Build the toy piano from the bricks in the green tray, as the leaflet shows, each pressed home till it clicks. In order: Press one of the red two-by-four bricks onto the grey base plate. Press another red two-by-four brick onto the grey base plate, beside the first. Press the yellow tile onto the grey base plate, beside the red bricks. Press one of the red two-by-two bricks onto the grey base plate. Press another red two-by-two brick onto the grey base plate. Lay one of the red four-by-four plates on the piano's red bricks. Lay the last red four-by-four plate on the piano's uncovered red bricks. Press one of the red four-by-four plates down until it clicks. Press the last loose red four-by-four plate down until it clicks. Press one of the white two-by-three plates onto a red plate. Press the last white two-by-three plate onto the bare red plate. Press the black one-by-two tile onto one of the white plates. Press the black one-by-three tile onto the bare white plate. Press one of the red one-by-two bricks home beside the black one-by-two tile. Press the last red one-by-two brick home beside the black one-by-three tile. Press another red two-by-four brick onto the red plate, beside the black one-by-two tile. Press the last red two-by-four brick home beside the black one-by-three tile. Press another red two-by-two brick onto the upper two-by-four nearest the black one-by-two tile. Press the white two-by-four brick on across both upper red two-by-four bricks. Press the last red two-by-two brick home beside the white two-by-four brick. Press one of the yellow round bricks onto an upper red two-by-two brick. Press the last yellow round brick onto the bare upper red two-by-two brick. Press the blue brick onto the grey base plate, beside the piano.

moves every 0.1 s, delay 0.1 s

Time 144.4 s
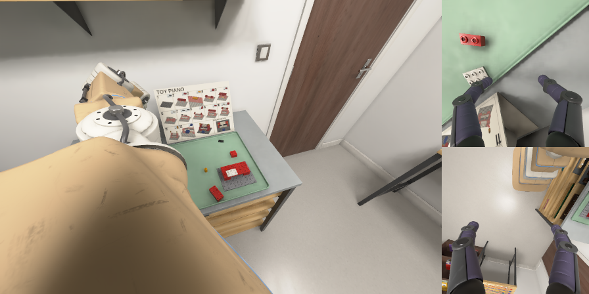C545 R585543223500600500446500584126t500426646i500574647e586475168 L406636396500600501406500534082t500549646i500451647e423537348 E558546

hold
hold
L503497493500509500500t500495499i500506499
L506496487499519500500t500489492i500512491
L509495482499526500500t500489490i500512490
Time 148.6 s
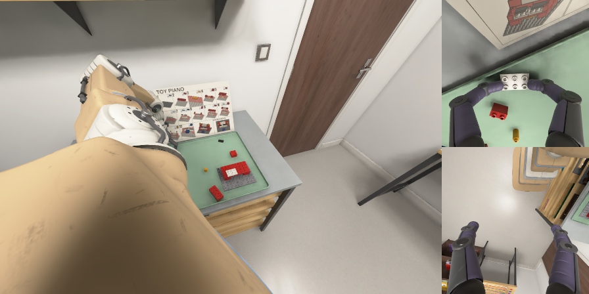C545 R585542223500600500446500584126t500426646i500574647e586475168 L425645389500600500600500493037t500527630i500474630e425533350 E558546

Li500505500
Lt500501499i500501499
Lt500499498i500504498
hold
Lt500498499i500504499
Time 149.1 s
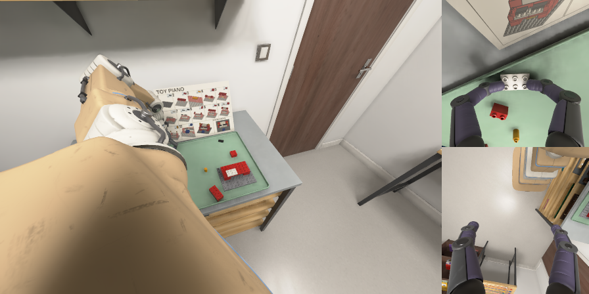C545 R585542223500600500446500584126t500426646i500574647e586475168 L425645389500600500600500493033t500525629i500476630e425534350 E558546

Li500503500
L500497498
L500494498
L499490499
L499483499
L499478499
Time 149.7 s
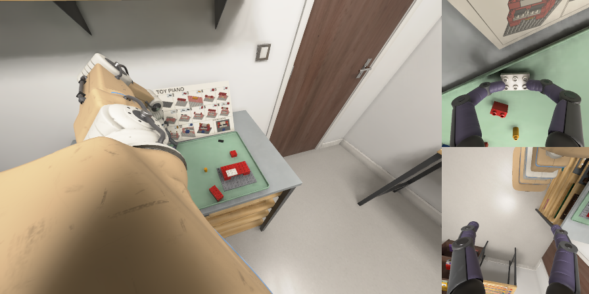C545 R585542223500600500446500584126t500426646i500574647e586475168 L425642389500600500600500493033t500525630i500476631e423531348 E558546

L500484498
hold
L500498499
hold
hold
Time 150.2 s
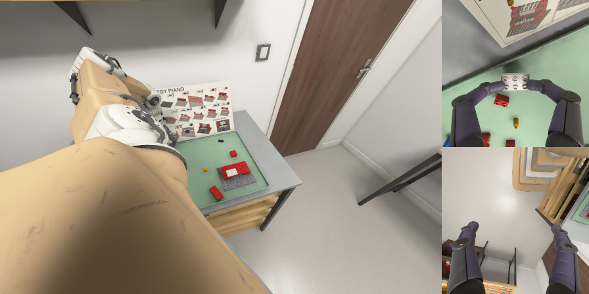C545 R585542223500600500446500584126t500426646i500574647e586475168 L425637389500600500600500493033t500525630i500476631e422529348 E558546

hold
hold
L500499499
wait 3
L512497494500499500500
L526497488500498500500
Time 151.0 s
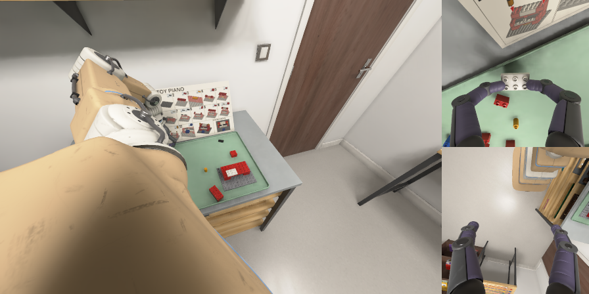C545 R585542223500600500446500584126t500426646i500574647e586475168 L426638389500600500600500493033t500525630i500476631e422529347 E558546

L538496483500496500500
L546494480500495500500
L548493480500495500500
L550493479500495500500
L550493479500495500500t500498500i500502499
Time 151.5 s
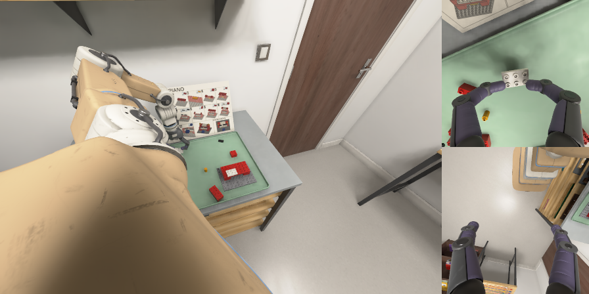C545 R585542223500600500446500584126t500426646i500574647e586475168 L449636380500600501600500501029t500524629i500478630e423529349 E558546

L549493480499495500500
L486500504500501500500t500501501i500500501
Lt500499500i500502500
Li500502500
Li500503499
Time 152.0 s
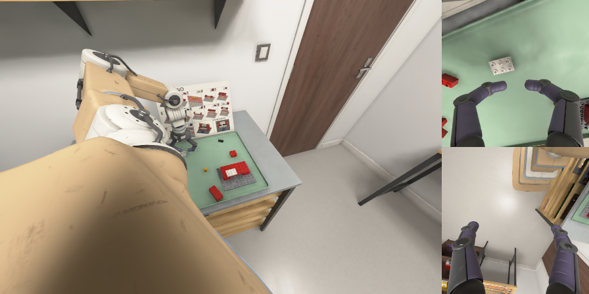C545 R585542223500600500446500584126t500426646i500574647e586475168 L454635378500600501600500503027t500523630i500479630e424530349 E558546

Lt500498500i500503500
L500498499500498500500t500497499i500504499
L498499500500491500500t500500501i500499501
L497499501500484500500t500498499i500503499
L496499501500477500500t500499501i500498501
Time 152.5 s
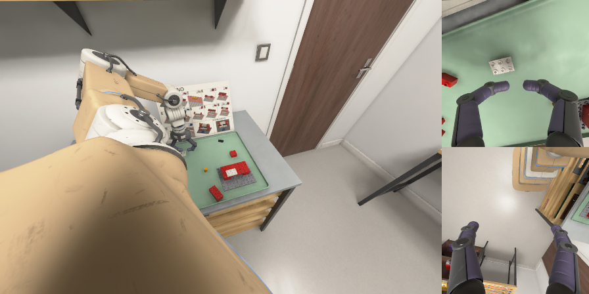C545 R585542223500600500446500584126t500426646i500574647e586475168 L453635379500600500599500516021t500521629i500483630e424530349 E558546

L496499501500472500500
L496500502500471500500t500500501
L496500502500470500500
L496500502500470500500
L496500502500470500500
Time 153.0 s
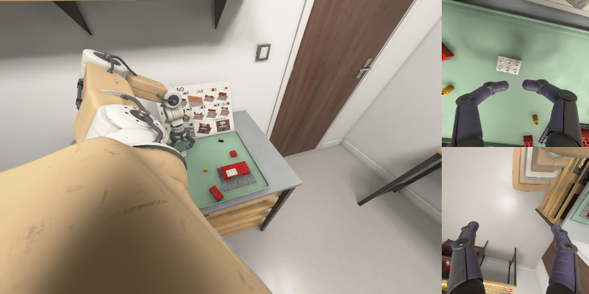C545 R585542223500600500446500584126t500426646i500574647e586475168 L451636380500600500580500561021t500519630i500481630e424530349 E558546

L496501502501470500500
L496501502501470500500
L496501501500470500500
L497501501500471500500
L498502501500471500500
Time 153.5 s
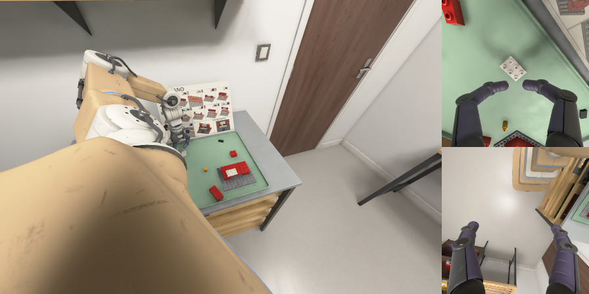C545 R585542223500600500446500584126t500426646i500574647e586475168 L449637382500600500534500594022t500520630i500481630e425531350 E558546

L498503500500471500500
L498502500500470500500
L499501499500472500500
L500500499501480500500
L500499499501488500500
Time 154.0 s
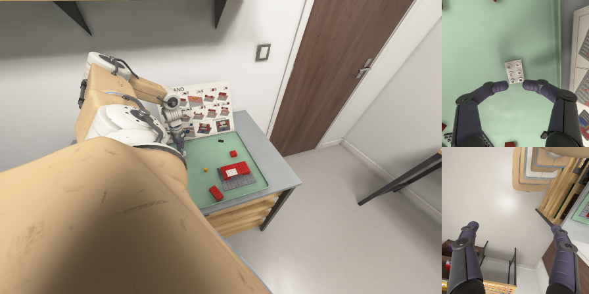C545 R585542223500600500446500584126t500426646i500574647e586475168 L449639383500600500482500598022t500520630i500481630e425532350 E558546

hold
hold
L500504499
L500509499500500499500
L500510499
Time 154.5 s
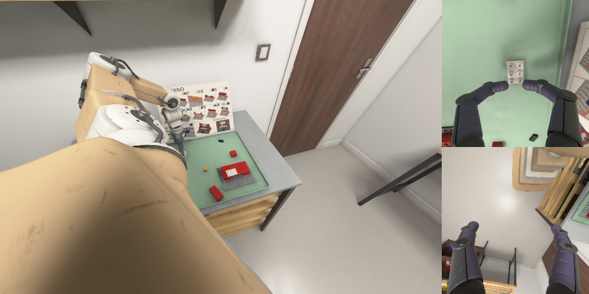C545 R585542223500600500446500584126t500426646i500574647e586475168 L449641383500600500475500597022t500520630i500481630e426533351 E558546

L499509498
L499506498
L500503499
hold
hold
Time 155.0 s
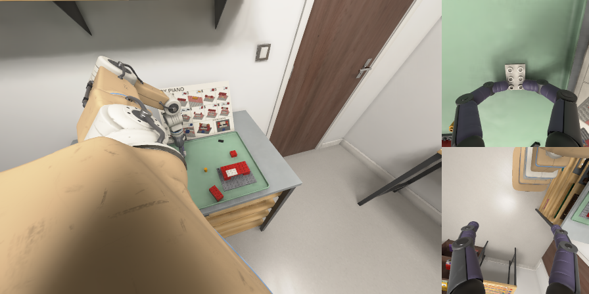C545 R585542223500600500446500584126t500426646i500574647e586475168 L449645383500600500475500597021t500519630i500481630e427535351 E558546

L500498498t500495501i500504501
hold
Lt500500501i500505500
Lt500500499i500502499
Lt500498498i500504498
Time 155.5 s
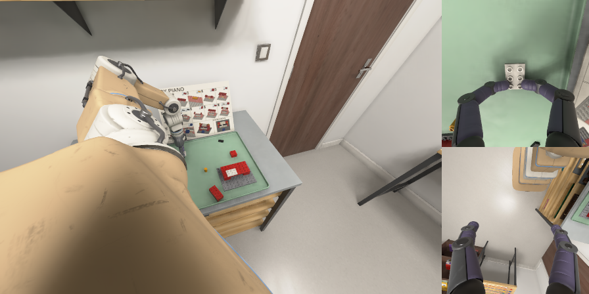C545 R585542223500600500446500584126t500426646i500574647e586475168 L449645383500600500475500597018t500518630i500483631e427534351 E558546

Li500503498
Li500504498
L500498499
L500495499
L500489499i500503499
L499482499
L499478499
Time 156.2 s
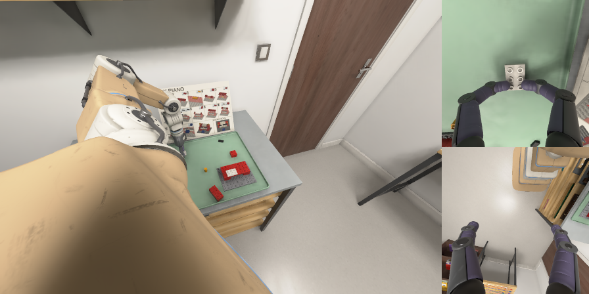C545 R585542223500600500446500584126t500426646i500574647e586475168 L449642383500600500475500597017t500518630i500484630e426532350 E558546

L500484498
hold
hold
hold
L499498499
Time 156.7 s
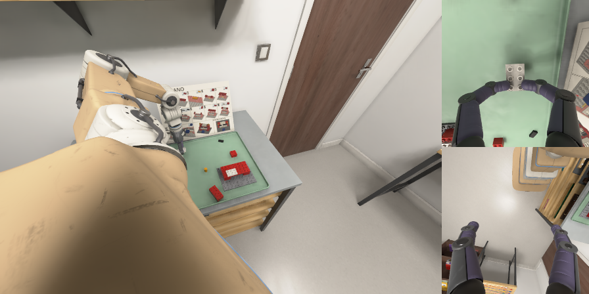C545 R585542223500600500446500584126t500426646i500574647e586475168 L449637383500600500475500597014t500516629i500486630e424531349 E558546

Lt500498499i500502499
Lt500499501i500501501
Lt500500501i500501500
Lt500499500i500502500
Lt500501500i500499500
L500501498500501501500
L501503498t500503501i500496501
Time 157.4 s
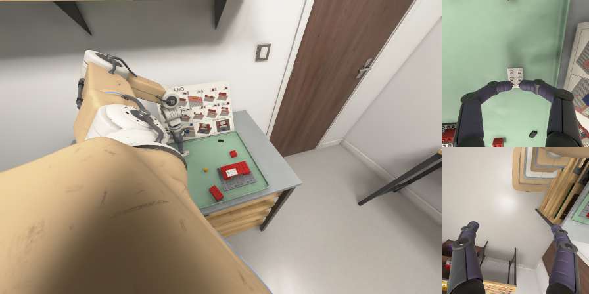C545 R585542223500600500446500584126t500426646i500574647e586475168 L449638383500600500475500597012t500515630i500487630e425531350 E558546

L501503499t500503501i500495501
L500502499t500503500
Lt500502500i500497500
hold
L500498499500500500500
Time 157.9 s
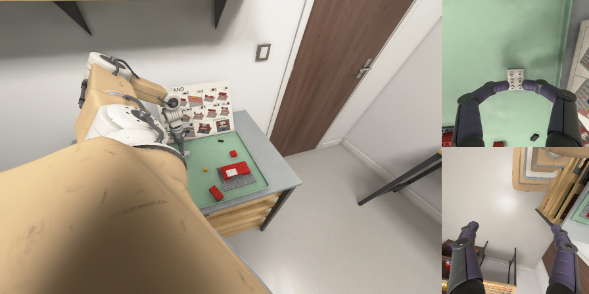C545 R585542223500600500446500584126t500426646i500574647e586475168 L449639383499600500476500597020t500519630i500482631e425532350 E558546

hold
L500499498
L500503498
L500508498
L500510499
L500509499500500499500
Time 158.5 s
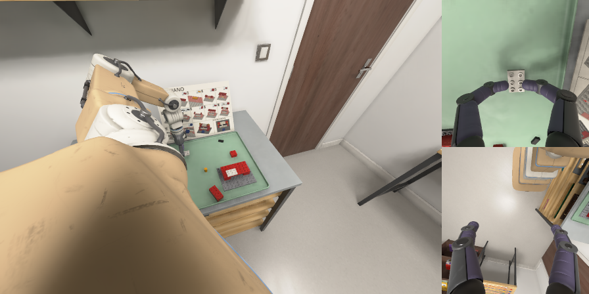C545 R585542223500600500446500584126t500426646i500574647e586475168 L449643383500600499476500597020t500519630i500482631e427534351 E558546

L500506499
L500503499
L500501498
hold
hold
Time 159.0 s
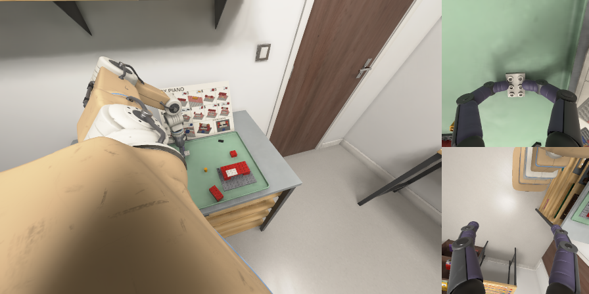C545 R585542223500600500446500584126t500426646i500574647e586475168 L449645383500600500476500597020t500519630i500482630e427535351 E558546

Lt500496500i500503500
L499498498t500494500i500505500
Lt500499500
Lt500499499i500501499
Li500503498
L500499499i500502498
Lt500497499i500503499
hold
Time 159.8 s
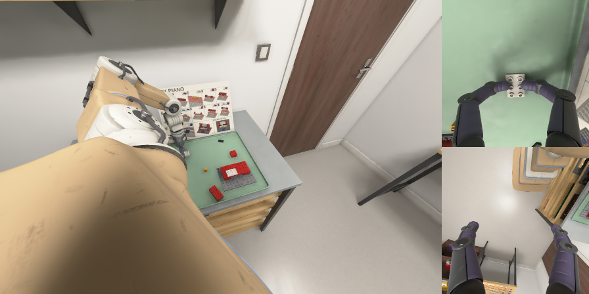C545 R585542223500600500446500584126t500426646i500574647e586475168 L449645383500600500476501597017t500517630i500483631e427535351 E558546

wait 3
L501499499
hold
hold
L500498499
L500496499
L500493499
L500490499
L499483499
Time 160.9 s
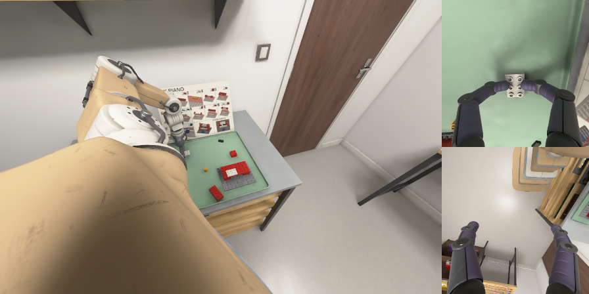C545 R585542223500600500446500584126t500426646i500574647e586475168 L449643383500600500476500597017t500517630i500483631e427534351 E558546

L499479499
L499486499
L499494499500500501500
L500498499
hold
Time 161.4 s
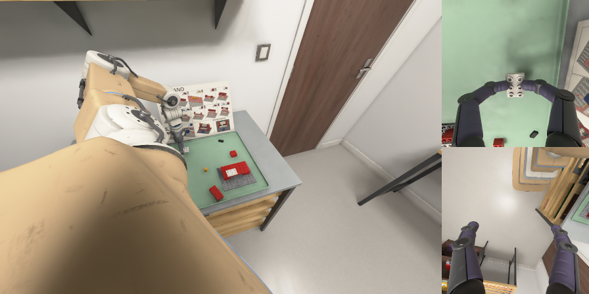C545 R585542223500600500446500584126t500426646i500574647e586475168 L449637383500600500476500597017t500517630i500483631e425531350 E558546

L502499497
L512497493500499500500
L524496488
L535495483
L543493479500499500500
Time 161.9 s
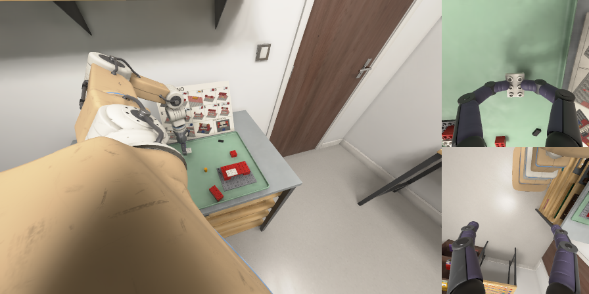C545 R585542223500600500446500584126t500426646i500574647e586475168 L459637379500600500475500597017t500517630i500483631e427533351 E558546

L546492478
L547491478500499499500
L548491478499499499500
L547492478499499500500
L547492478
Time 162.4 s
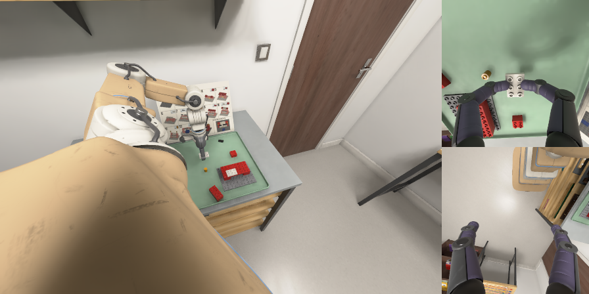C545 R585542223500600500446500584126t500426646i500574647e586475168 L482633369500600499473501596017t500517630i500483631e438541356 E558546

L547492478500499500500e539515510
L547493478500498500500e545506510
L547494478e547502508
L548496478499499500500e550500505
L544499478499499500500e549496502
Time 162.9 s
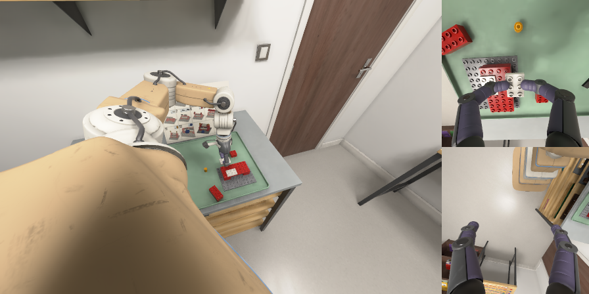C545 R585543223500600500446500584126t500426646i500574647e585475168 L511631356500600499470501595017t500517630i500483631e461545361 E558546

L536503482500499500500e541494500
L525506488500499500500e530497498
L513507493e517499498
L505507496e510502498
L501504498e504502499
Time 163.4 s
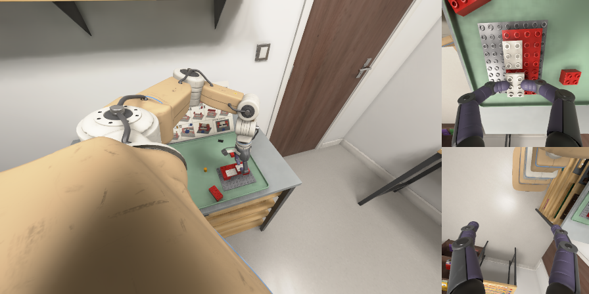C545 R584542223500600500446500584126t500426646i500574647e585475168 L522634351500600498469502595017t500517630i500483631e475543361 E558546

Le501500500
hold
Lt500499500i500504498
hold
L498499498500499499500
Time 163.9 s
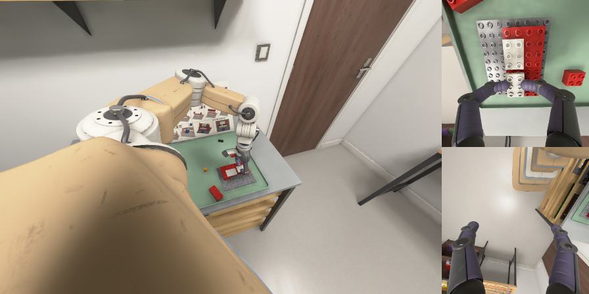C545 R584542223500600500446500584126t500426646i500574647e585475168 L523634351500600498469502595017t500517630i500483631e475543361 E558546

L496500497
L497501497
L499501498
L500501499
hold
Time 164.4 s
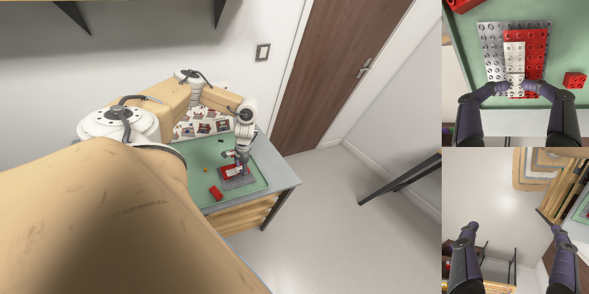C545 R585542223500600500446500584126t500426646i500574647e585475168 L522636351501600498468502595017t500517631i500484631e474544361 E558546

L499500499
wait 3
Li500502499
Lt500501500i500501500
Lt500502500i500498500
Lt500505500i500495500
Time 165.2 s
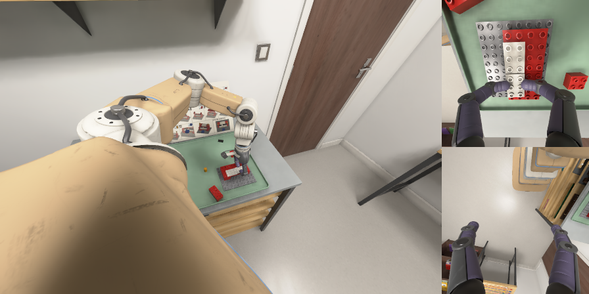C545 R585542223500600500446500584126t500426646i500574647e585475168 L522636351501600498468502595018t500518630i500484631e474544361 E558546

hold
hold
hold
hold
L500498498
L500497498
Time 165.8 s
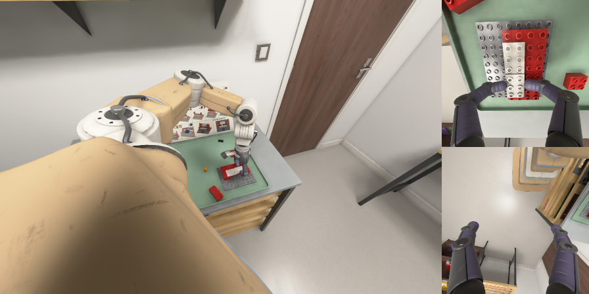C545 R585542223500600500446500584126t500426646i500574647e585475168 L522636351501600498468502595026t500522631i500479630e474544361 E558546

L500496499
L500495499
L500494499501500500500
L501493499502500500500
L502494499502500501500t500499499e506493500
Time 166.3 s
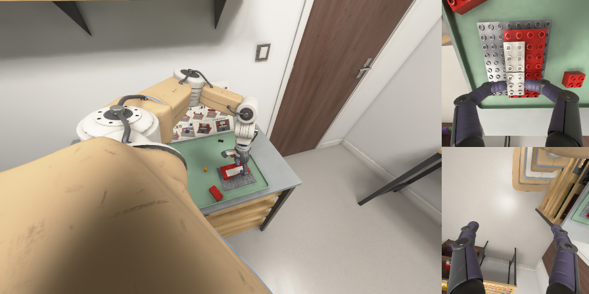C545 R585542223500600500446500584126t500426646i500574647e585475168 L522634351501600500468500595027t500522631i500479630e474543361 E558546

hold
hold
hold
L502498499t500495500i500505500
L504497500
L503498500
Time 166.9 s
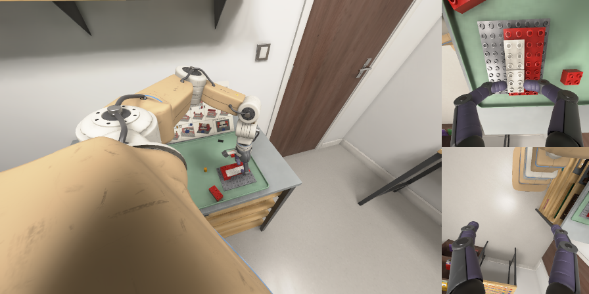C545 R585542223500600500446500584126t500426646i500574647e585475168 L524633351500600500468500595019t500518630i500482630e477542361 E558546

L501500499t500497500i500505500
Li500505500
L499500498t500498500i500505500
L499501499t500497500i500505500
L500501499t500497500
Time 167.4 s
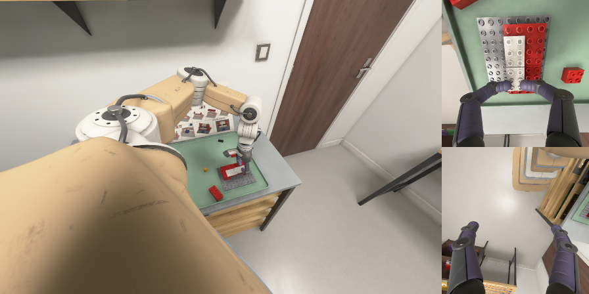C545 R584542223500600500446500584126t500426646i500574647e585475168 L524634351500600500468500595010t500515630i500488630e477542361 E558546

L500502499t500496500
L499503498t500501500i500502499
L499505498t500498498i500506497
L499508499t500496498i500509496
L499509499t500495498i500508496
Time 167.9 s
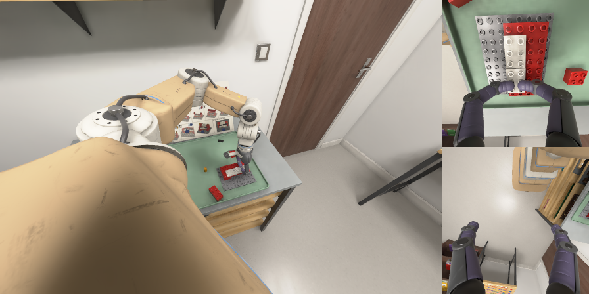C545 R585542223500600500446500584126t500426646i500574647e585475168 L524636351500600500468500595001t500511628i500493628e478543360 E558546

L499509499i500505499
Lt500498501i500503500
Li500502501
Li500501501
Lt500499503
L499504499i500501502
L499497499t500501503i500499502
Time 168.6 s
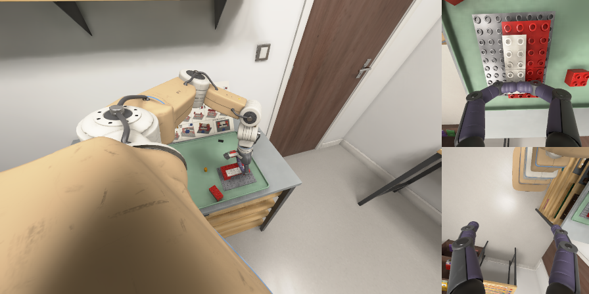C545 R585542223500600500446500584126t500426646i500574647e585475169 L524637352500600501468499595000t500509625i500496625e478544361 E558546

L499488499t500503504i500495504
L499479499t500504503i500492503e497487502
L499475498e499481502
L499483498
hold
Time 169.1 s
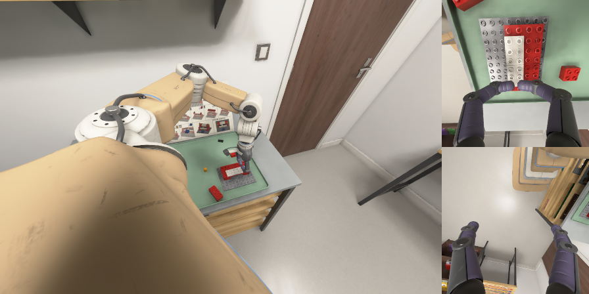C545 R584542223500600500446500584126t500426646i500574647e585475168 L524629351500600500469500595007t500512630i500489630e477538361 E558546

hold
hold
B503499500
B511497500
B520494499
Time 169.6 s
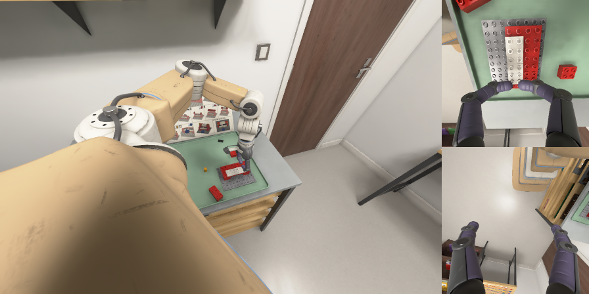C545 R585542223500600500446500584126t500426646i500574647e587475169 L524629351500600500468500595008t500513630i500488630e479538361 E558546

B528492499
B531492499
B528492499
B520494500
B511497500
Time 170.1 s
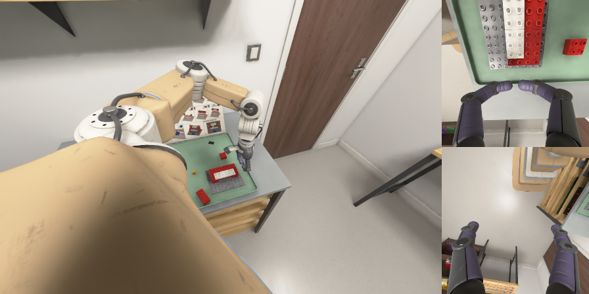C546 R584542223499600500446500584126t500426646i500574647e585475168 L523629351500600500468500595008t500513630i500488630e476538361 E558546

L496497498
hold
hold
hold
hold
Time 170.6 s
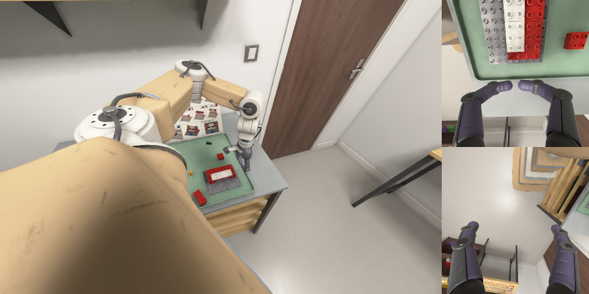C545 R585542223500600500446500584126t500426646i500574647e585475168 L524629351500600500468500595008t500513630i500488630e477538361 E558546

hold
hold
L490499510500494500500t500504500i500497500
L481501523500487500500t500515501i500485500
L472503534500482500500
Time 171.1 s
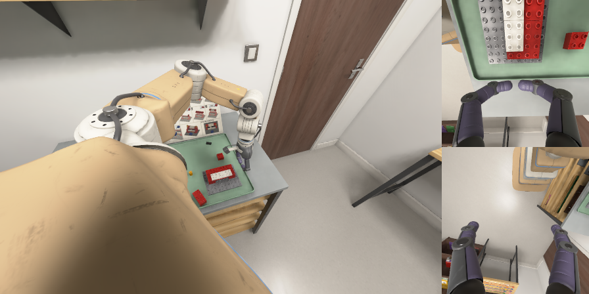C545 R584542223500600500446500584126t500426646i500574647e585475168 L521629355500600500462500593011t500515630i500487630e472538362 E558546

L467504541500479500500t500511501
L464504544500477500500i500495500
L464505544501477500500
L464506544501476500500
L465506544501476500500t500499499
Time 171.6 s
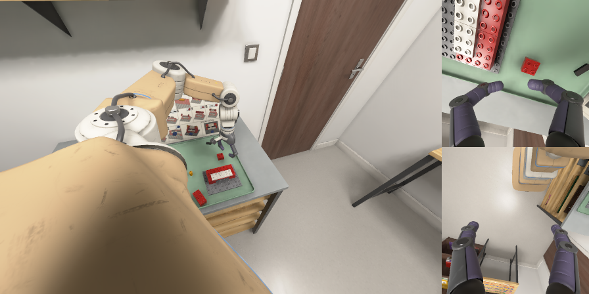C545 R585542223500600500446500584126t500426646i500574647e585475168 L501633380500600499425500567038t500528631i500473630e458539361 E558546

L464507544501476500500
L466507542501477500500
L471507535501476500500
L479506526501478500500
L486505517501483500500
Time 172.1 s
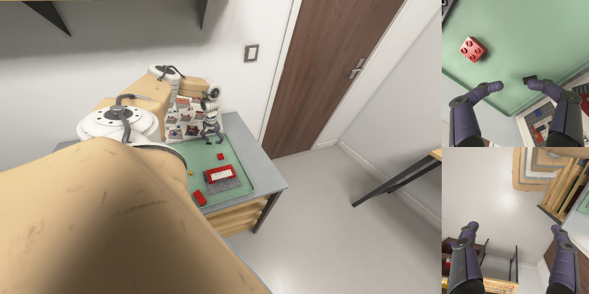C545 R585542223500600500446500584126t500426646i500574647e586475168 L486637399501600499405501532038t500527630i500473630e458542361 E558546

L492504509501490500500
L497502503501495501500
hold
L499498499501500500500
hold
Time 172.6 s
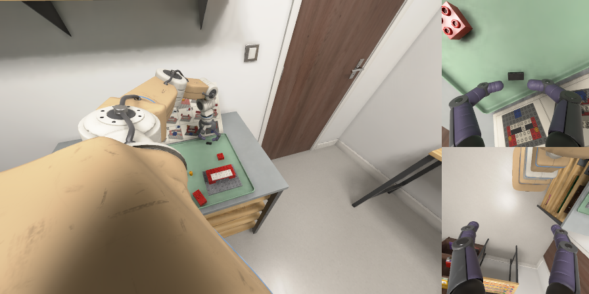C545 R585542223500600500446500584126t500426646i500574647e585475168 L482639403500600500402500518038t500527630i500473630e460544361 E558546

hold
L500506497
L501513497
L501514498500500500500
L500511498
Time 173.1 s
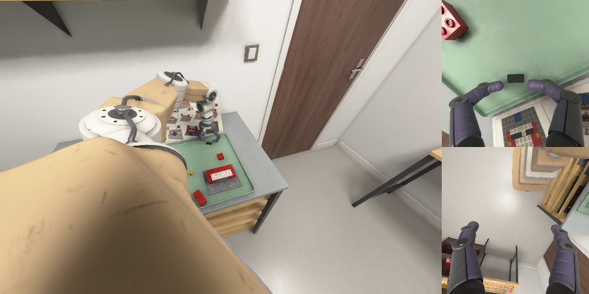C545 R585542223500600500446500584126t500426646i500574647e585475168 L483644403500600500402500519038t500527630i500473630e462547361 E558546

L500507498
L500503498
L499501498
hold
Li500500501
